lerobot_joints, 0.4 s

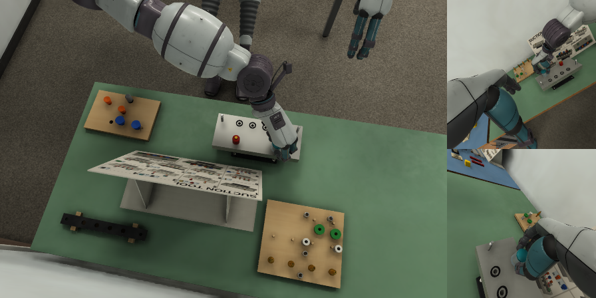R joints 148 3 -111 88 83 -46 54, 746 297 903, 0 0 -100, 77 64 0, 25, tips 20 36 153, 34 83 154, 8 79 154. L joints 36 81 47 132 91 -102 36, 480 443 1109, 0 0 -100, -100 0 0, 119, tips 21 14 152, 30 -130 154, 6 -130 154. Torso joints 276. Base. Camera 1112 233 1772, -35 -10 -93, -19 98 -3
{"right_j1.pos": 147.9, "right_j2.pos": 2.8, "right_j3.pos": -111.1, "right_j4.pos": 88.3, "right_j5.pos": 82.7, "right_j6.pos": -45.9, "right_j7.pos": 54.4, "right_grip.pos": 21, "right_thumb_x.pos": 20.1, "right_thumb_y.pos": 35.5, "right_thumb_z.pos": 152.9, "right_index_x.pos": 34.0, "right_index_y.pos": 83.0, "right_index_z.pos": 153.7, "right_middle_x.pos": 8.3, "right_middle_y.pos": 79.4, "right_middle_z.pos": 153.6, "left_j1.pos": 36.1, "left_j2.pos": 81.1, "left_j3.pos": 47.3, "left_j4.pos": 131.7, "left_j5.pos": 91.1, "left_j6.pos": -101.9, "left_j7.pos": 35.8, "left_grip.pos": 100, "left_thumb_x.pos": 21.4, "left_thumb_y.pos": 13.5, "left_thumb_z.pos": 151.9, "left_index_x.pos": 29.9, "left_index_y.pos": -129.6, "left_index_z.pos": 153.6, "left_middle_x.pos": 5.8, "left_middle_y.pos": -130.1, "left_middle_z.pos": 154.5, "t1.pos": 275.6, "forward.pos": 0.0, "left.pos": 0.0, "turn_left.pos": 0.0}

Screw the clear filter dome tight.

{"right_j1.pos": 148.7, "right_j2.pos": -0.3, "right_j3.pos": -111.0, "right_j4.pos": 88.5, "right_j5.pos": 76.0, "right_j6.pos": -56.3, "right_j7.pos": 76.0, "right_grip.pos": 9, "right_thumb_x.pos": 23.9, "right_thumb_y.pos": 51.3, "right_thumb_z.pos": 149.0, "right_index_x.pos": 33.1, "right_index_y.pos": 78.3, "right_index_z.pos": 152.5, "right_middle_x.pos": 8.2, "right_middle_y.pos": 75.2, "right_middle_z.pos": 152.1, "left_j1.pos": 35.9, "left_j2.pos": 80.9, "left_j3.pos": 47.2, "left_j4.pos": 131.7, "left_j5.pos": 90.9, "left_j6.pos": -101.8, "left_j7.pos": 35.7, "left_grip.pos": 100, "left_thumb_x.pos": 21.4, "left_thumb_y.pos": 13.5, "left_thumb_z.pos": 151.9, "left_index_x.pos": 29.9, "left_index_y.pos": -129.6, "left_index_z.pos": 153.6, "left_middle_x.pos": 5.8, "left_middle_y.pos": -130.1, "left_middle_z.pos": 154.5, "t1.pos": 276.4, "forward.pos": 0.1, "left.pos": 0.0, "turn_left.pos": 0.0}
